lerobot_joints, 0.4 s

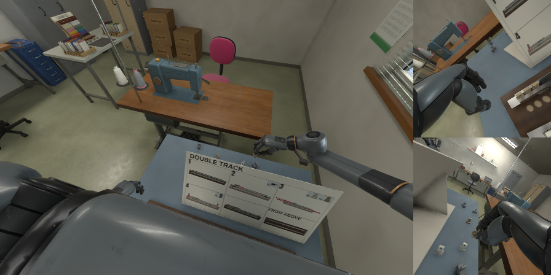R joints 44 61 -76 80 -30 46 86, 510 -126 159, -10 34 -93, 22 92 31, 0, tips 16 39 124, 24 55 125, 6 56 125, -13 42 57. L joints 1 115 -97 133 -73 -44 153, 165 344 128, 0 0 -100, -100 1 0, 29, tips 17 -24 124, 26 -70 125, 6 -70 125, -13 -40 67. Torso joints 740. Base. Camera 120 20 745, 56 17 -81, 29 -96 0
{"right_j1.pos": 44.1, "right_j2.pos": 61.3, "right_j3.pos": -76.2, "right_j4.pos": 80.1, "right_j5.pos": -30.4, "right_j6.pos": 45.9, "right_j7.pos": 86.0, "right_grip.pos": 0, "right_thumb_x.pos": 16.4, "right_thumb_y.pos": 39.0, "right_thumb_z.pos": 123.6, "right_index_x.pos": 24.2, "right_index_y.pos": 54.9, "right_index_z.pos": 125.1, "right_middle_x.pos": 5.6, "right_middle_y.pos": 55.5, "right_middle_z.pos": 124.8, "right_ring_x.pos": -13.5, "right_ring_y.pos": 42.1, "right_ring_z.pos": 56.7, "left_j1.pos": 0.7, "left_j2.pos": 114.8, "left_j3.pos": -96.6, "left_j4.pos": 133.3, "left_j5.pos": -73.1, "left_j6.pos": -44.3, "left_j7.pos": 152.8, "left_grip.pos": 30, "left_thumb_x.pos": 17.1, "left_thumb_y.pos": -24.3, "left_thumb_z.pos": 123.7, "left_index_x.pos": 25.6, "left_index_y.pos": -69.8, "left_index_z.pos": 125.0, "left_middle_x.pos": 5.6, "left_middle_y.pos": -70.1, "left_middle_z.pos": 125.0, "left_ring_x.pos": -13.1, "left_ring_y.pos": -40.4, "left_ring_z.pos": 66.7, "t1.pos": 739.8, "forward.pos": 0.0, "left.pos": 0.0, "turn_left.pos": 0.0}

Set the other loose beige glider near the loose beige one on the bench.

{"right_j1.pos": 59.4, "right_j2.pos": 46.4, "right_j3.pos": -92.2, "right_j4.pos": 76.9, "right_j5.pos": -47.3, "right_j6.pos": 28.3, "right_j7.pos": 105.9, "right_grip.pos": 0, "right_thumb_x.pos": 18.4, "right_thumb_y.pos": 52.9, "right_thumb_z.pos": 118.6, "right_index_x.pos": 23.2, "right_index_y.pos": 47.2, "right_index_z.pos": 122.1, "right_middle_x.pos": 5.6, "right_middle_y.pos": 49.6, "right_middle_z.pos": 122.0, "right_ring_x.pos": -13.3, "right_ring_y.pos": 41.4, "right_ring_z.pos": 57.2, "left_j1.pos": 0.7, "left_j2.pos": 114.8, "left_j3.pos": -96.6, "left_j4.pos": 133.4, "left_j5.pos": -73.1, "left_j6.pos": -44.3, "left_j7.pos": 152.8, "left_grip.pos": 30, "left_thumb_x.pos": 16.7, "left_thumb_y.pos": -23.8, "left_thumb_z.pos": 123.8, "left_index_x.pos": 26.0, "left_index_y.pos": -69.8, "left_index_z.pos": 125.0, "left_middle_x.pos": 5.6, "left_middle_y.pos": -70.1, "left_middle_z.pos": 125.0, "left_ring_x.pos": -13.2, "left_ring_y.pos": -40.4, "left_ring_z.pos": 66.2, "t1.pos": 739.7, "forward.pos": 0.0, "left.pos": 0.2, "turn_left.pos": 0.0}
